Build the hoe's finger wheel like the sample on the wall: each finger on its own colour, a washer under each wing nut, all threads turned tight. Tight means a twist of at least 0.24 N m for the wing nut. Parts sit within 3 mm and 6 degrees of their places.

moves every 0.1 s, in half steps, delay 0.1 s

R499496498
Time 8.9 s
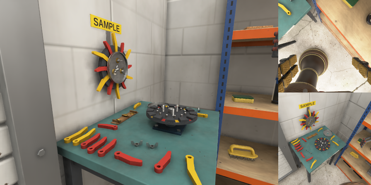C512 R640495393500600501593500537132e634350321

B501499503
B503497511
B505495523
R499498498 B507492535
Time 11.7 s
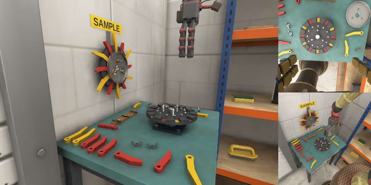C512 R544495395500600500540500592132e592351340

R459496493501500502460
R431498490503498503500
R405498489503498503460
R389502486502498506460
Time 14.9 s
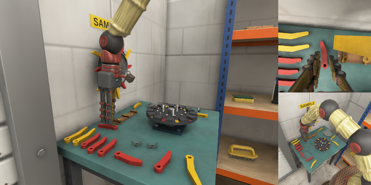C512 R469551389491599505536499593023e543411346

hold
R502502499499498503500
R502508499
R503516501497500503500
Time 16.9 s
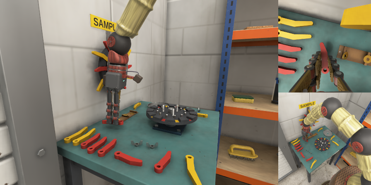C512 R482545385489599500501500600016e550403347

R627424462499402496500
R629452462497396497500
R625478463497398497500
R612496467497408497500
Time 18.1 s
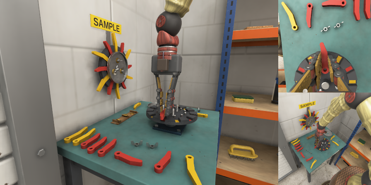C512 R520538374496599490412501548016e570384343

hold
R504496499
R504494499
hold
hold
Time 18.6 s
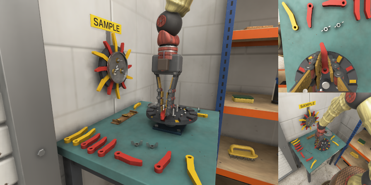C512 R521537374496599490412501548016e571383343

hold
hold
R502502499
R502506499
R502506499
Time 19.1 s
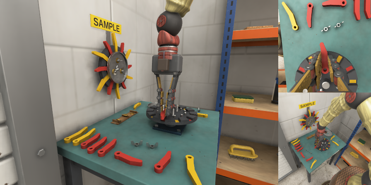C512 R521538374496599490412501548016e570384344

R502504499
R501504497
R501504497
R501502497
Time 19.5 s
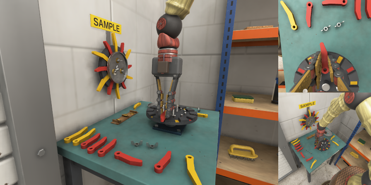C512 R520540374496599490412501548016e570385344

hold
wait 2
R502498499500502500510
R502498499500502500507
hold
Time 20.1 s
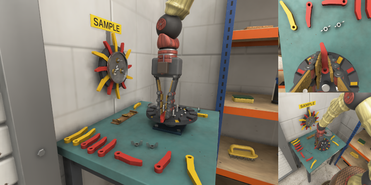C512 R520540374496599491412501548016e569385344

hold
hold
hold
R503492497500498500500
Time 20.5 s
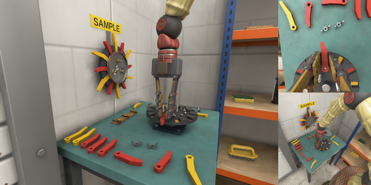C512 R520540374496599491413501548023e569385344

R506484492
R509480476502496499500
R512482449504492501500
R517490422506486500500
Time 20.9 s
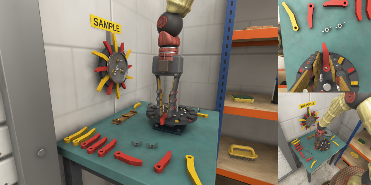C512 R522538371497600491411501546023e571382340

R521500402506484500500
R523516390508482497500
R523534390508482497500
R522546399506482498500
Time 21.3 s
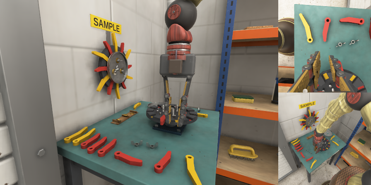C512 R526540349498600497406499535023e569379327

R519550415504486499500
R516542437502490499500
R510524467501494502500
R506510487
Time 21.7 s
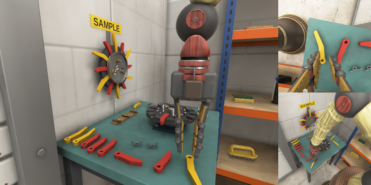C512 R529550333499600500403499526023e564383320

R505500496
R504498499500500500500
hold
hold
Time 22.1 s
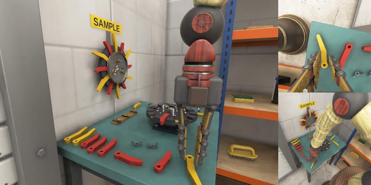C512 R529551332499600501403499525023e563384320

hold
hold
R503496503
hold
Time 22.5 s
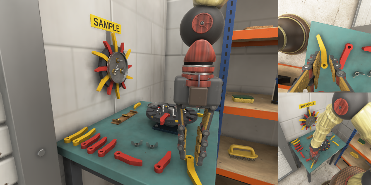C512 R529551332499600500403499525023e563384320

R503496503
hold
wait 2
R503500501
R503504501
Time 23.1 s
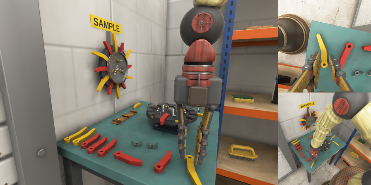C512 R529551332499600500403499525023e563384320

R504510499
R504516499
R504518499
R504518501
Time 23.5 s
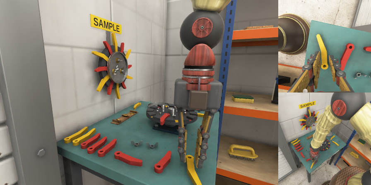C512 R530555332499600500403499525023e561387321

R503512501
R503504501500500500488
R503498501
hold
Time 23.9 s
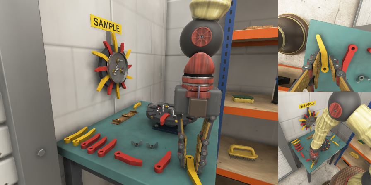C512 R530557332499600500403499525023e560388321

hold
hold
hold
hold
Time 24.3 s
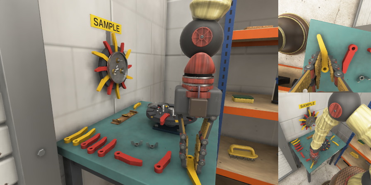C512 R530557332499600500403499525016e560388321

hold
R503496501500500500493
R503486508500498500500
R502470523500496500500
R502444554500490500500
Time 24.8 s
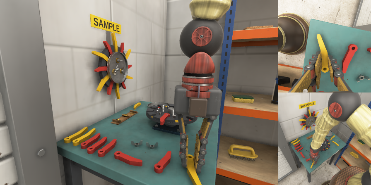C512 R530554334499600501403499524016e562386322

R504424583500484500500
R502418609500478500504
R505428623499474498500
R505454617499476498500
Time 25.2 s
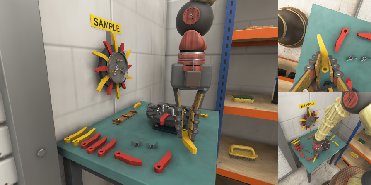C512 R530539355499600500400499509016e573377331

R503482601502480499500
R504500566504486499500
R502504535
R503504509502498499500
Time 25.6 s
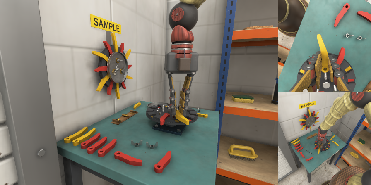C512 R530537370500600500400500499016e574379338

hold
hold
hold
hold
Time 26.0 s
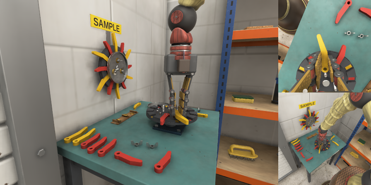C512 R531538371500600500400500498016e574379338

hold
hold
R499498498
hold
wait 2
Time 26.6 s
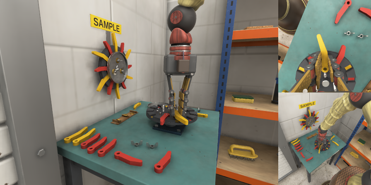C512 R530538371500600500400500498016e574379338

R504498499501498502500
R504500501501496502500
R504502501
hold
R500502500
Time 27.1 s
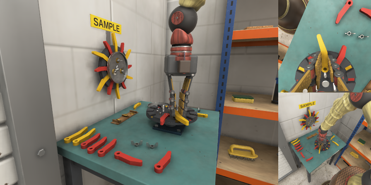C512 R531538371499600501400499497016e574380338

R500502500
R502504499
R502502499
R502504499
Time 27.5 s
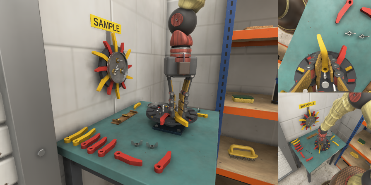C512 R530540371499600501400499497016e573380339

R502504499
R502502499
hold
hold
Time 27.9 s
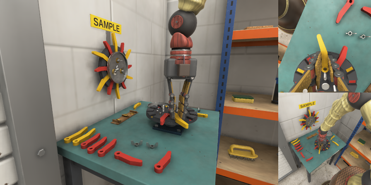C512 R530541371499600501400499497016e573381339

R502496499500500500510
R502496499500500500507
hold
hold
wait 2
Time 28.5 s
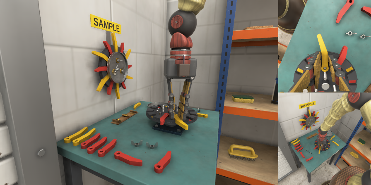C512 R530541371499600501400499497026e573381339

R501496497
R495486498
R480474498500504500500
R451474498500510500500
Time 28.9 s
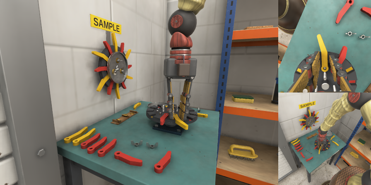C512 R528538371499600501400499498023e573380338

R422482495500516500500
R394492493500520500500
R379496493500524500500
R375498493500524500500
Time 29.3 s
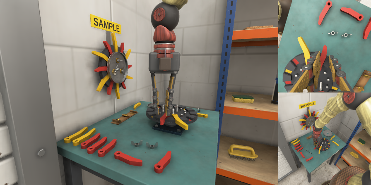C512 R511536370500600501400500510023e563385336

R375496493501524502500
R377496492501524502500
R378502492499524503500
R377522494499524503500
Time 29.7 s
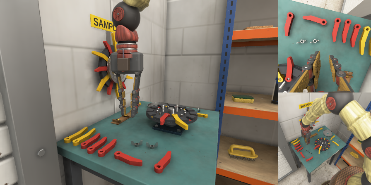C512 R483536368501600501404500528023e549396335

R379542493501524504500
R390556494501522504500
R407556494501520504500
R442540499499512503500
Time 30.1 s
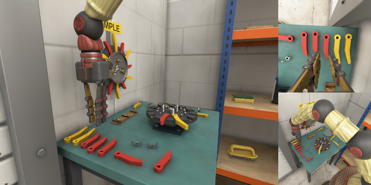C512 R456547367501600501411500545023e535416335

R472520499499506504500
R492504503
hold
hold
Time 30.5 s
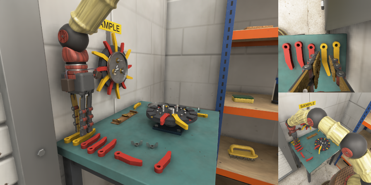C512 R452550366499600500412499548023e533420335

R503498501500500500500
hold
hold
hold
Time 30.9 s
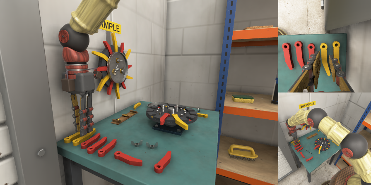C512 R451551366499600500412499548023e532421335

hold
R504496501
R505496502
hold
hold
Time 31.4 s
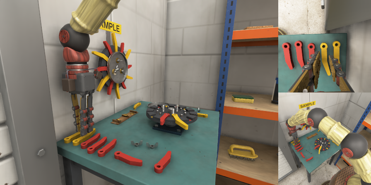C512 R452551367499600500412499548023e533420335

hold
R504500499
R504504499
R504516499
R504522501500502500500
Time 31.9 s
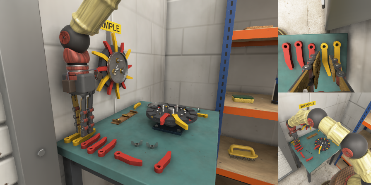C512 R452552367499600500412499548023e532422335

R504520501
R503508501500500500488
R503500501
hold
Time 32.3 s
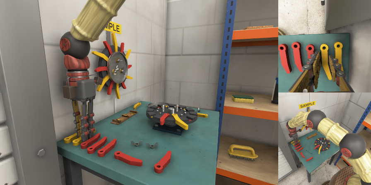C512 R452556367500600500412500548023e532424335

hold
hold
hold
hold
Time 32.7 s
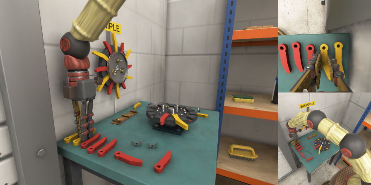C512 R452556367500600500412500548016e532424335

hold
R502496499501500502494
R504486501
R510472503500502500500
R529444511500504500500
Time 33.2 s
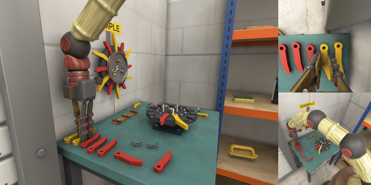C512 R452555367499600501412499548015e532422335

R553422520500508500500
R583408530500512500500
R607410539499516498500
R620430545497518499500
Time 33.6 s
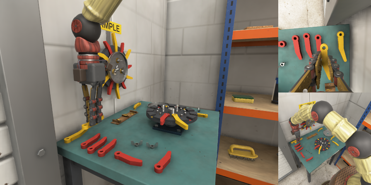C512 R468537372498600501417498555015e544402337

R620454547499520496500
R622478546499520496500
R620492545499518498500
R621498545499518498500
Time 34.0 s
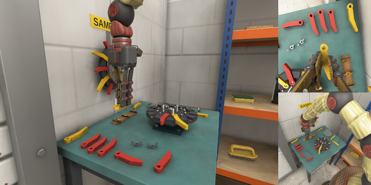C512 R494531382498600500425498566015e559389341

R623498544501520497500
R623498544501520497500
R621496543499518498500
R619498543499518498500
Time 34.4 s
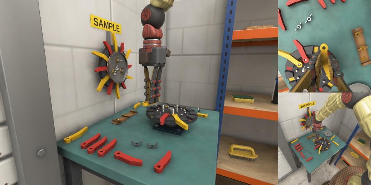C512 R516531391499600500434499575015e572383346

R617498544501518497500
R611498540501518497500
R601500535501516497500
R572512526501510497500
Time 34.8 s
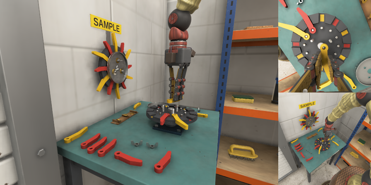C512 R540531400499600500445499583015e584380351

R543526513501506497500
R517526505
R504520501
hold
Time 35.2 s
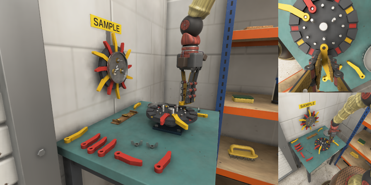C512 R548536403500600500448500585015e585382355

R503500497501500502500
hold
hold
hold
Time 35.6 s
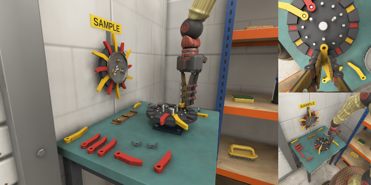C512 R549537403499600501448499585015e585383355

R499496498
R499496496
R496496495
hold
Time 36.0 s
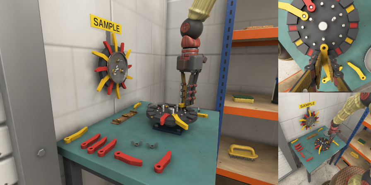C512 R548537403500600501448499585015e585383355

hold
hold
R501500497
R501504497
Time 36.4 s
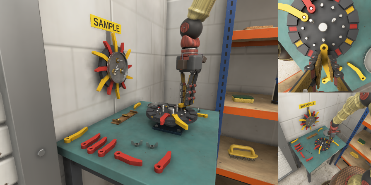C512 R548538403499600501448499585015e584383355

R501506497
R501504497
R501502497
R501504497
